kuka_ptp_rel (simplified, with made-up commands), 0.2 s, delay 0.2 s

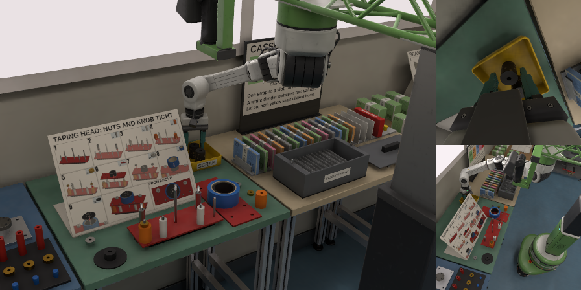R joints 35 73 -110 54 -93 64 -135, 901 -35 52, 0 0 -100, -38 -92 0, 50. Torso joints 563. Base. Camera -572 830 931, 74 -49 -46, -54 -84 4

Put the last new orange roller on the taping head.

PTP_REL {A1 3.78, A2 2.24, A3 -0.99, A4 8.37, A5 -1.03, A6 0.50, A7 4.51}
